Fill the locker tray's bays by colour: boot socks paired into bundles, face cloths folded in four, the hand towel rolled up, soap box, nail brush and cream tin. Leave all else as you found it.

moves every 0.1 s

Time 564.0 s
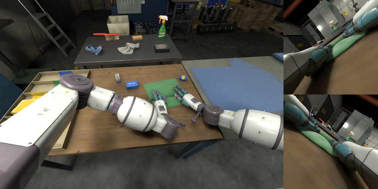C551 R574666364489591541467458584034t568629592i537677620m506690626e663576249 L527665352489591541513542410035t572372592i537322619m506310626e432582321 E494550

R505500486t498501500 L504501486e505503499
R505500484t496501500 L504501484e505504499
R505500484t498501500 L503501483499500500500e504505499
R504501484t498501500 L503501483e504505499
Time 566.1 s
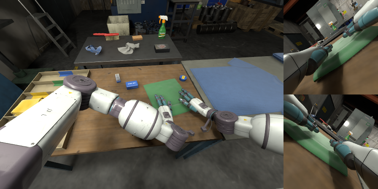C550 R578657349491592537467462586034t571629592i537677620m506690626e669559242 L531657336491593536514537408036t574373592i537322619m506310626e435582322 E494550

R507466507489504499500 L490465504490495496500t499500500e477485502
R508463509488505498500t501500500 L487463504489494496500t499499500e474486501
R506462508487506498500 L487463504488494495500e475487500
R504465507486505498500 L491467504487496495500e477489500
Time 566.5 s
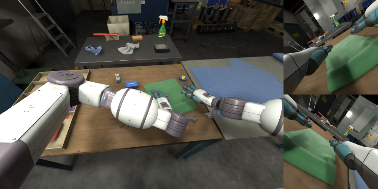C551 R582643351495597523473477593035t573628592i537677620m506690626e670550243 L527643337494597522523522405036t573372592i537322619m506310626e425577322 E494550

R502470507485503497500t501500500 L495469506485498496500t499500500e480489500
R500476506485501497500 L498475507486499497500e484490499
R498482504488500497500t499500500 L499482506489499497500e489492499
R498489502492499498500t496501500 L499490504492500498500
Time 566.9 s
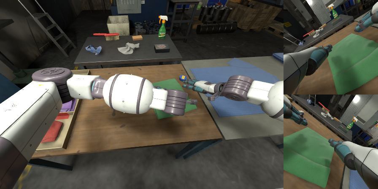C551 R582633353499600505474495597036t575627592i537677619m506690626e669551247 L525633338498600505526505403036t572372592i537322619m506310626e418573322 E494550

R499496500496500499500 L500496501
Rt498501500
Rt497502500
R500500500t498501500
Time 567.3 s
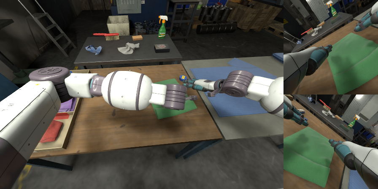C550 R582631353500600500474500597035t573628592i537677619m506690626e669552248 L525631338500600500525500403036t572372592i537322619m506310626e418572322 E494550

Rt499500500 Li500501501
Rt501500500 Lt511507503i499505506m500502502
Lt527535522i497515516m500512512
Lt519571544i494533526m500533522
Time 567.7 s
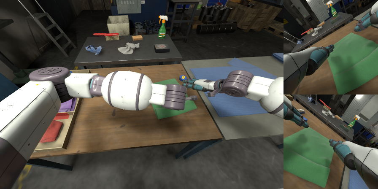C551 R582631353500600500474500597035t573628592i537677619m506690626e669552248 L525631338500600500525500403041t585382598i536328626m506314630e418573322 E494550

Lt480600555i494534524m500550524
Rt499500500 Lt425607538i496530517m499541514
Lt432570516i498517508m499525505
Lt461535500m500510502
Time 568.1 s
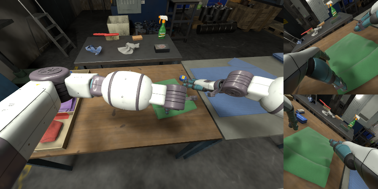C551 R582631353500600500474500597035t572628592i537677619m506690626e669552248 L525631338500600500525500403114t536501655i530367652m506366653e418573322 E494550

Lt491513496
Lt494506498
hold
Rt504498501i500498502
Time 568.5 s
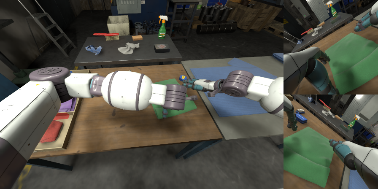C551 R582631353500600500474500597035t572628592i537677619m506690626e669552248 L525631338500600500525500403119t523514652i530370653m506370655e418573322 E494550

Rt522478514i498488513m500492508
Rt526443536i495473524m500474520
Rt500410554i494463527m499454525
Rt448393548i495466520m499459516
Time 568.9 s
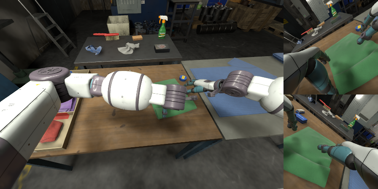C551 R582631353500600500474500597061t597575628i533651643m506662646e669552248 L525631338500600500525500403119t521514652i530370653m506370655e418573322 E494550

Rt432415526m500469508
Rt448455506i499491504m500485503
Rt478477496
Rt487490497
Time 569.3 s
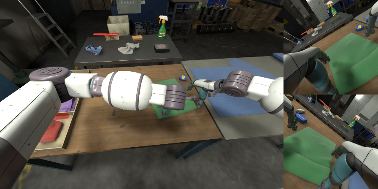C551 R582631353500600500474500597118t529492654i530631653m506631654e669552248 L525631338500600500525500403119t521514652i530370653m506370655e418573322 E494550

Rt492497499i500496501m500496500 Lt500496501i500503501m500503500
R499500501500499500500 L501500500t500495502i500506502m500501500
R498501502t499507501 L503500500500501500500t500499500i500504501
R497502503500498500500t500504500i500496500m500495500 L504501500t500498501i500506501m500503500
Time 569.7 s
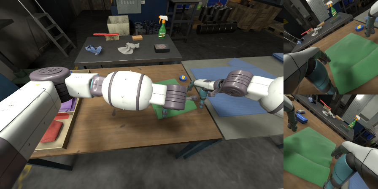C550 R581631353500600500473500596116t522490653i530627654m506627654e669552248 L526631338500600500525500403118t522511653i530375655m506372655e418573322 E494550

R496503502t500506500i500493500m500492500 L504503500500502499500t500495501i500507500m500507500
R496504502500498500500t499505500i500491500m500490500 L503505500t500491501i500509500m500510500
R496505502t499508500i500491500m500490500 L503505500500502500500t500489500i500509499m500510500
R497507502500498500500t500509500i500490500m500490500 L503506500i500510500m500510500
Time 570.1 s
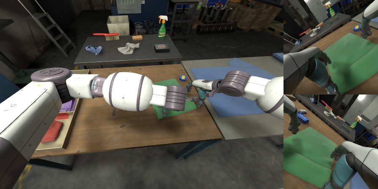C550 R580633354500600500471500596097t521498653i530616654m506616654e668555249 L527633338500600500523500403098t522502655i529386655m506382655e419573322 E494550

R498508502t500510500i500490500m500489500 L503506500500502500500i500510500m500510500
R498509502500498500500t500510500i500489500m500489500 L502508500t499498499i500510500m500511500
R498509502t500511500i500489500m500489500 L501508501500502500500t499494500i500510500m500511500
R498509501500498500500t500511500i500489500m500489500 L501509500t500491500i500511500m500511500
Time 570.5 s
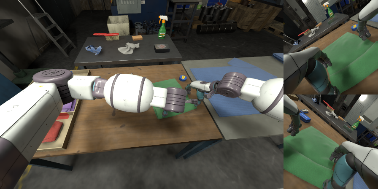C550 R579636355500600500469500595070t521511653i530602654m506602654e667557250 L528636338500600500520500402078t521496654i529399655m506395655e419575322 E494550

R498509501t500510500i500494500m500490500 L500509500t500490500i500505500m500511500
R499510500t500509500i500495500m500495500 L500510499500501499500t500490500i500505500m500505500
R500512500t500502500i500496500m500497500 L500512499t500490500i500503500m500505500e498503499
R501513500t500502500 L500514499t500490500
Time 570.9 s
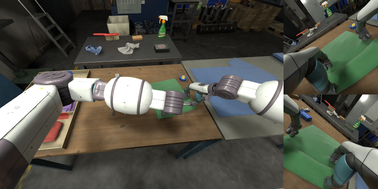C551 R579640355500600500468500595051t521522653i530594654m506593654e667559251 L528640338501600499519499402057t521483654i529407655m506405655e418576321 E494550

R501514500 L500513500t500496499i500505499m500504499
R501511499t501509499i500495499m500497499 L500510500t500501500i500501500m500501500
R501508499t500502500i500499500m500499500 L499506500t500499500
Rt500504500i500497500m500498500 L499503500t500495500i500502500m500501500
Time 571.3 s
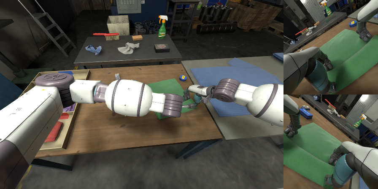C551 R579645355500600500468500595043t522527653i530590654m506591654e667561251 L528644338501600500519499402051t521480653i529409655m506408655e418578320 E494550

Rt500497501i500502501m500501501 Lt501486498i500509498m500505499
Rt500498500 Lt500499500i500499500m499500500
Ri500502500 Lm500498500
hold
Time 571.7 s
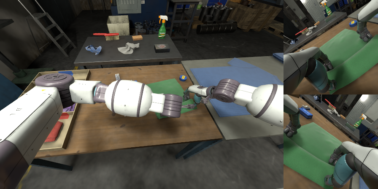C551 R579645355500600500468500595047t522525653i530592655m506592655e667561251 L528644338501600500519499402044t521474653i529410654m506409654e418578320 E494550

Lm500499500
R500500499t500501500i500499500m500499500 L501500499t500498500i500501500
R500499496t500506499i500496499m500498499 L502500496t501494500i500504500m500502500
R500499494t500501500i500499500m500498500 L502501494t500498500i500502500m500501500
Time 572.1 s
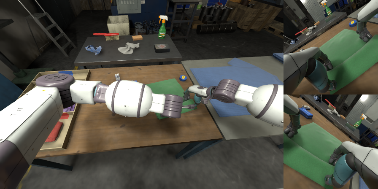C551 R579645354500600500468500595042t522527653i530590654m506590654e667560251 L528644337501600500519499402042t522473653i529411655m506409654e418579320 E494550

R500499493t500503500i500497500m500495500 L501501494t500497500i500504500m500504500
R500500494t500503501i500497501 L500501494500500501500t500496500i500505500m500505500
R501500495i500496500m500495500 L500502495
R501500496t500504500i500495500m500495500 L501502495t500496500i501506500m500505500
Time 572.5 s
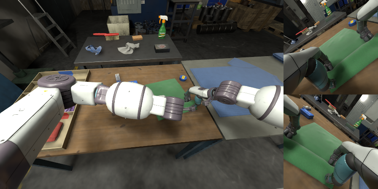C550 R579645351500600500468500595035t522530653i530586655m506585655e667559249 L528645335500600500519500402034t522469653i529416655m506414654e419580320 E494550

R501499496t500505500i500495500m500495500 L502501496t499496500m500505500
R500499496i500495500m500495500 L502500496t499496500i500506500m500505500
R500500496t500504500i500495500m500495500 L502500497t500496500m500505500
R500501497499499500500t500504500i500495500m500495500 L501500498t500496500i500506500m500505500
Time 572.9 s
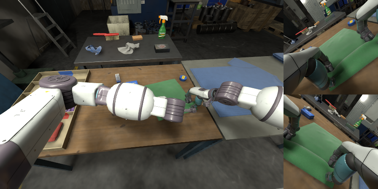C550 R579644350500600500468500595024t522535653i530580655m506578655e668557249 L529645334500600500519500402023t521464653i530421655m506420654e420580320 E494550

R500501497t499505500i500495500m500495500 L501500498t500496500m500505500e502497501
Rt499505500i500495500 Lt500495500m500505500
Rt500502499i500498499 Lt500495499i500505499m500501500
Rt501512496i500491497m500495498 Lt501485495i499512496m500504498
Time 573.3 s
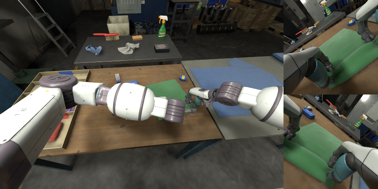C550 R579645349500600499467501594014t521540653i530575654m506574655e668557248 L529645333500600500519500402013t521459653i530427655m506425654e421580320 E494550

Rt502521493i500486495m500492497 Lt502477492i499517494m500507497
Rt503525491i499484494m500491496 Lt503475491i499517494m500509497
R500500500 Lm500506498
Li500516494m500505498
Ri500487496 Lt502477491i500517494m501506498
Rt503519492i500486495m501494497
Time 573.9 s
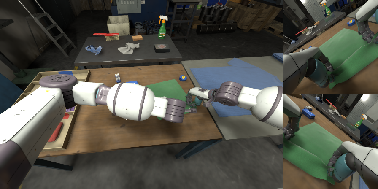C550 R579645349500600499467501594001t522549651i529570653m506570653e668557248 L529645333500600500519500402004t522454652i530431654m506430653e421580320 E494550

Rm501493498 Lt502476491i499517493
Rt503520493i500485495 Li499517493m500506498
Rt503520492 Lt502475491
Rt503521492i500485494m500493497 Lt502475490i500518493m500507497
Rt502522492i500484494m500492497
Lt503474490
Rt502523491
Ri498483493m500492496 Li501519492
Rm500491496
